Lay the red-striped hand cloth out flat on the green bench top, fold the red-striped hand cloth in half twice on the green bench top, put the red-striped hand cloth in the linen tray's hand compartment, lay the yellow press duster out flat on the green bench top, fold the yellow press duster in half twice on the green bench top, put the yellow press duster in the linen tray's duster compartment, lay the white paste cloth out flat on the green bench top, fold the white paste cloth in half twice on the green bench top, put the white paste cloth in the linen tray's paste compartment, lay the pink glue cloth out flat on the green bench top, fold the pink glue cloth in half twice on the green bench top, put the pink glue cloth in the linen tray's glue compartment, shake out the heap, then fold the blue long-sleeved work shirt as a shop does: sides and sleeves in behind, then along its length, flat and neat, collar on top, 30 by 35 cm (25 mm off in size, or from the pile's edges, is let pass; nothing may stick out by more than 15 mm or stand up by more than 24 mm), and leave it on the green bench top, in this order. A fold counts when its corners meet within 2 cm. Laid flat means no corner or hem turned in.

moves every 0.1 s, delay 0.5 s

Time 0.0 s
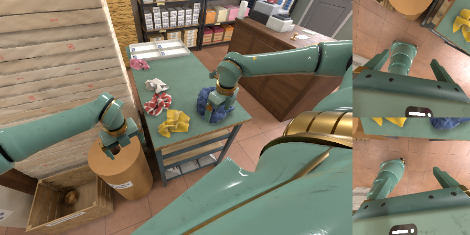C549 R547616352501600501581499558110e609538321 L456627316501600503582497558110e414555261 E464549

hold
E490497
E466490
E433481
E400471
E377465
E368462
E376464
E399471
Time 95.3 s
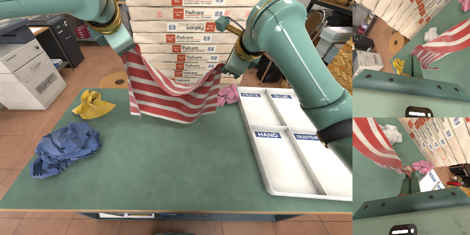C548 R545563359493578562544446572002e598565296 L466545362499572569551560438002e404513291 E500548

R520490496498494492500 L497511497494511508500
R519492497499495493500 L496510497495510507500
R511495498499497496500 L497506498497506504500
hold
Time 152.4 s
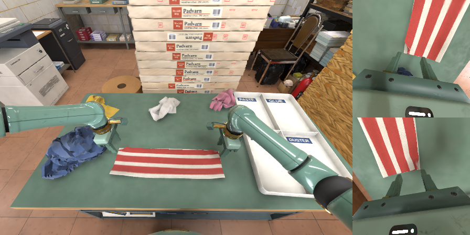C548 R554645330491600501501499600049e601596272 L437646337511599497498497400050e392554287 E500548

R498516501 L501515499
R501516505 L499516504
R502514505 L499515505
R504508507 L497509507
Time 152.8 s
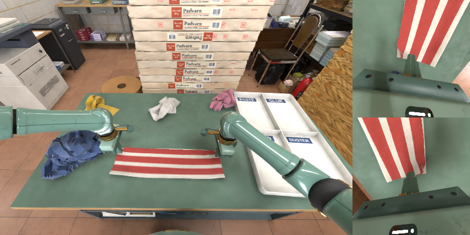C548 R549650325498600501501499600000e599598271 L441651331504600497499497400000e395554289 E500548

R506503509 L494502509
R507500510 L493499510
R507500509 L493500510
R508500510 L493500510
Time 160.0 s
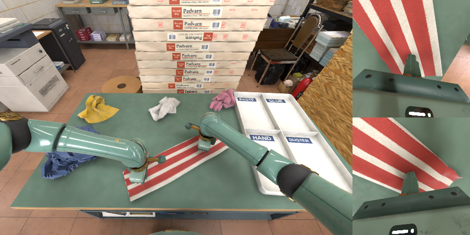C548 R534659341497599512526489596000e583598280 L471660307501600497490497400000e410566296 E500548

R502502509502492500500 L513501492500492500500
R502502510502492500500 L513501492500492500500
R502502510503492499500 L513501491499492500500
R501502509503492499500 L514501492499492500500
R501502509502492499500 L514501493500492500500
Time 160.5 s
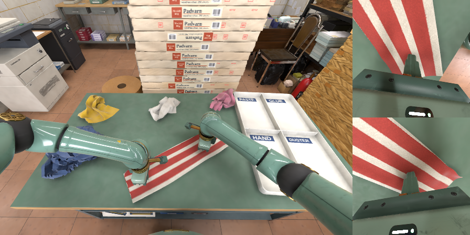C548 R535659342497599513522488597000e583597281 L473660306501600498495498400000e412567297 E500548

R501502509502492499500 L515501493500492500500
R500501509502492499500 L515501492500491499500
R500502509502492499500 L515501492500491499500e513503503
R500502509503492499500 L514501492500492500500
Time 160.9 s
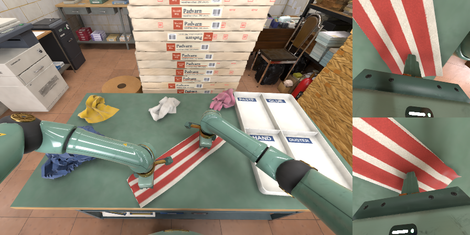C548 R535659346496599516509484598000e582596283 L479660302501600497508497400000e417569298 E500548

R500502507503492499500 L515501493500492500500
R499502507502492499500 L516501494499492500500
R499502507502492499500 L516501495499492500500
R499502508502492499500 L515501495500492500500
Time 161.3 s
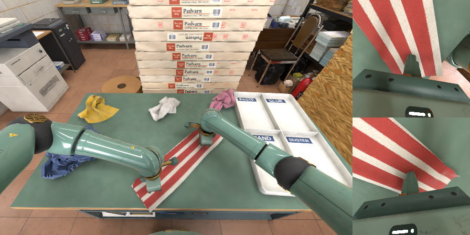C548 R535659350496598518497482598000e581594285 L485660299502600498520498402000e422571299 E500548

R499502507503492499500 L515501494500492500500
R499502507503492499500 L516501494500492500500
R499502506502492499500 L517501495500492500500
R498502506502492499500 L517501495500491500500
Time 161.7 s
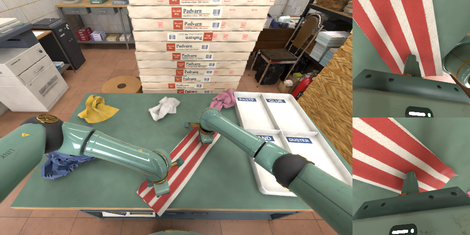C548 R535659353495598520487479597000e581594286 L490660297502600498530497405000e426572300 E500548

R497501506502492499500 L517502495500491499500
R498501505503492498500 L517502495500492499500
R498502505503492498500 L517502495500492500500
R498502505502492499500 L516502496500492500500
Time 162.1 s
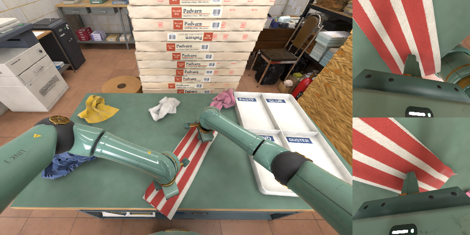C548 R535659355494597523475476594000e580593287 L496660295502600498541498409000e432574300 E500548

R497502505502492499500 L516502497500492500500
R497501504503492498500 L517502498500492500500
R497502503503492498500 L518503498499492500500
R497502503502492498500 L518503497499492499500
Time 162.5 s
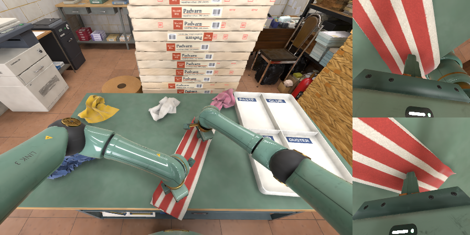C548 R534659358493597525464474590000e579592288 L503660293503600499552497414000e438576300 E500548

R497502504502492498500 L518503497500492499500
R496502504502493498500 L517503497500491500500
R496502503503493498500 L517503498500491500500
R497502503503492498500 L517503498500492500500
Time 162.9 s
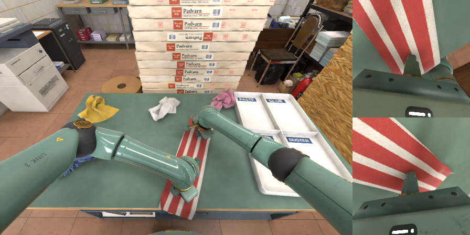C548 R533659360492596528452472583000e578591288 L511660292502600499562498422000e447577299 E500548

R497502502502492498500 L517503499500492500500
R497502502502492498500 L517503499500492499500
R496502502503492498500 L518503499500492499500
R496500502503493498500 L517501499500492500500
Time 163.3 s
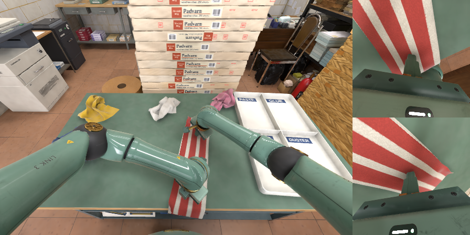C548 R531659361492595530442471576000e577591289 L518660291502600499572497430000e453578298 E500548

R498491501 L511493500500495500500
R499481501 L505483500
R500476500 L501476500
R501476497499500501514 L497475500500501500500
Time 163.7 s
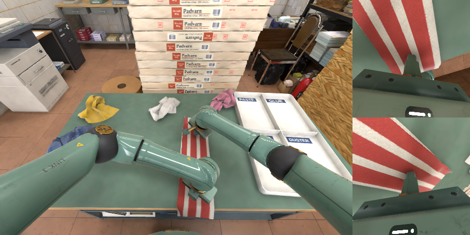C548 R530659362491594532434471569000e577590290 L524660290503600499578498438000e458579297 E500548

R507482489498505502507 L487481505500505500500
R511488480496511504500 L477486510500510500500
R514491476495515505506 L472488511500512500500
R515491475494515506509 L471488511499512500500
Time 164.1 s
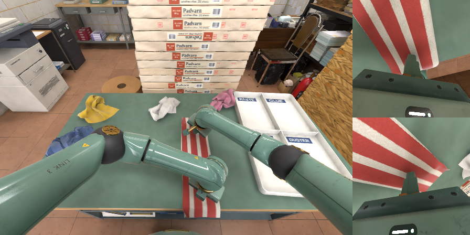C548 R529655362491594534429470564000e578590289 L528657290503600500583498444000e462578297 E500548

R516491475494515506500 L471488512499512501500
R516492475494515506504 L472488512500512501500
R515491475494514505500 L472488513500512500500
R514491474494514505504 L472489512500513500500
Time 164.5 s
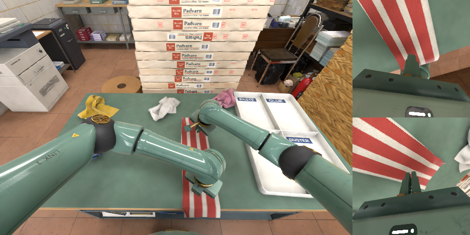C548 R532647358490594532435470570004e585589288 L523649292503600500578497438000e456572301 E500548

R513491474495515505500 L472488512500513501500
R514492474495515506505 L472488512500512501500
R515491476494514506500 L472488512500512500500
R514491475494514506504 L471488511500512500500
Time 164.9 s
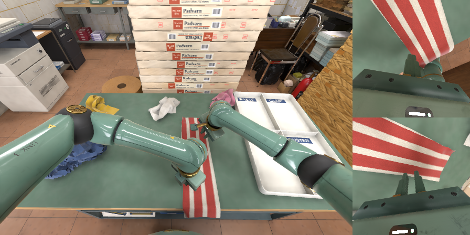C548 R538643348489596527455471584017e595590282 L512643297503600499566497425000e443567304 E500548

R514491475494515505500 L471488512500512501500
R514492474495514505503 L471489513500511500500
R509497470499508505500 L470491514500507499500
R503503464503502504503 L469491515501503497500
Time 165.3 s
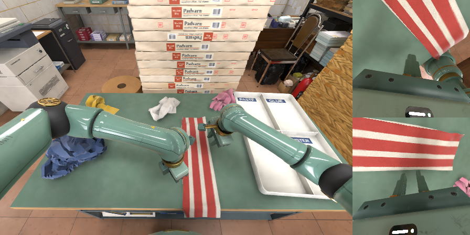C548 R545639336486596523479475594026e607589275 L498638304503600498549497413000e428562304 E500548

R499505461506499504500 L468491514502500496500
R499505461507499504503 L467490513502500496500
R500505462507499504500 L467490514502500496500
R500505462507499503503 L468491514501500496500
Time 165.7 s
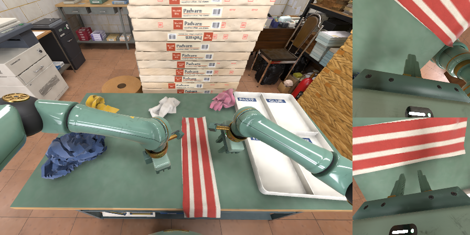C548 R551635325482596520500480598033e616587267 L486633309503600498533497406000e415558301 E500548

R500505462507499503500 L468491513501499496500
R499504463506499504503 L468491513502499496500
R499504463506498504500 L468491513502500496500
R500505465506498503500 L469492513501500496500
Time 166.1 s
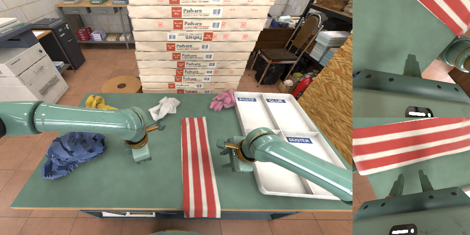C548 R551637311478594527501472596039e623586256 L474629314508600500532497405000e403556295 E500548

R500503478504499502500 L480495508501500497500
R500501492
hold
hold
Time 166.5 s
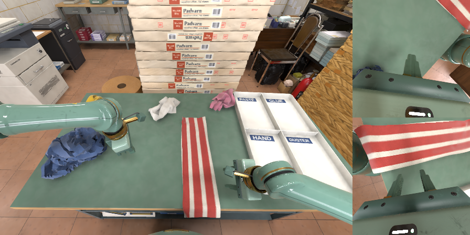C548 R551639293472588537501462592045e631582239 L459625321515599503532498405000e388553284 E500548

hold
hold
R491506488505499502503
R483512477509498505507
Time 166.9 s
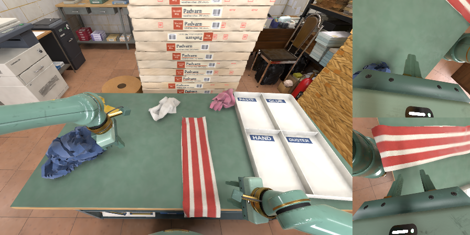C548 R551640286469586541501457590045e633579235 L452623324519598504532498405000e385552280 E500548

R479515471511497506500
R478515472511497505503
R478515473511497505500
R479516475510497506500
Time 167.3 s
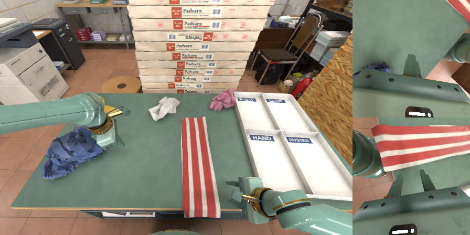C548 R551640286469586541501457590045e633579235 L452623324519598504532498405000e385552280 E500548

R483517483508497504500
R486518492507498503503
R487518499506498503500
R487518500505498502500
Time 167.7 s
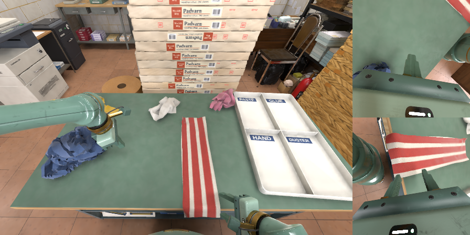C548 R542647274461575553501443582055e628586220 L452623324519598504532498405000e385552280 E500548

R487518500505498502500
R488517500505498502500
R492511505
R496505511501499501505
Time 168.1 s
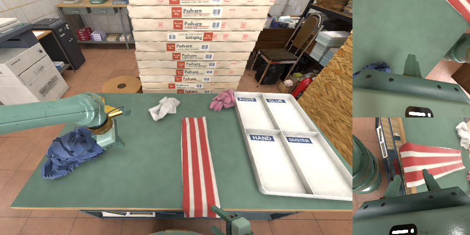C548 R535653268455567559502435576058e623590214 L452623324519598504532498405000e385552280 E500548

R498501515
R499500515500500500500
R499500515500500499497
R499500515
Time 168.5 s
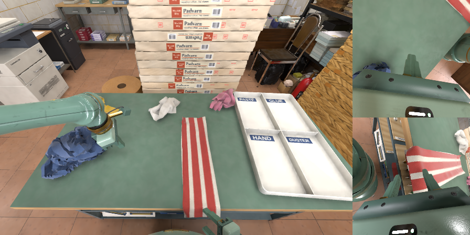C548 R529662268451560563502429570058e616596210 L452623324519598504532498405000e385552280 E500548

R499500509
R500500503
hold
hold
